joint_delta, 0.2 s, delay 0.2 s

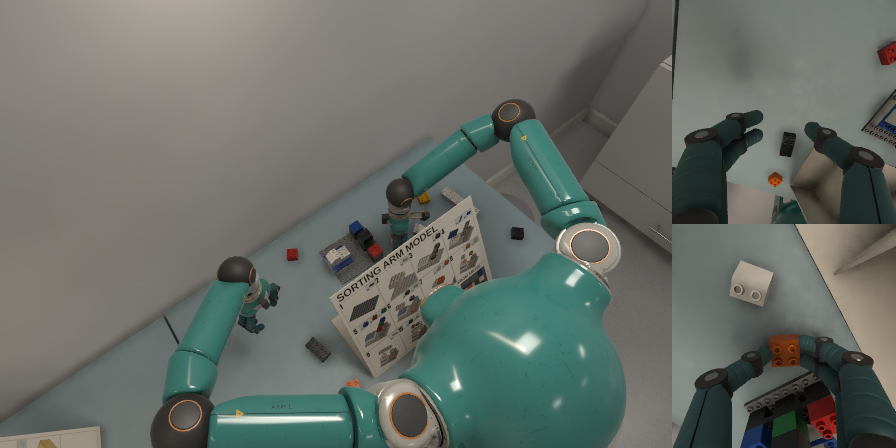R joints 106 51 -105 107 -89 60 110, 437 -118 824, 0 0 -100, -84 54 0, 25, tips 0 -20 145, 12 22 146, -12 22 146. L joints 122 86 -113 114 -75 69 -26, 433 315 953, 0 0 -100, 34 -94 0, 46, tips 0 32 146, 12 -31 147, -12 -31 147. Torso joints 455. Base. Camera 4 304 1932, 46 -24 -86, -59 -80 -9

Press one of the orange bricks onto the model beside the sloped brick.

R549531522525552538485485t500526487i500478492m500479492 L500499500500500500500499t500500500i500501500m500500500 B500500500
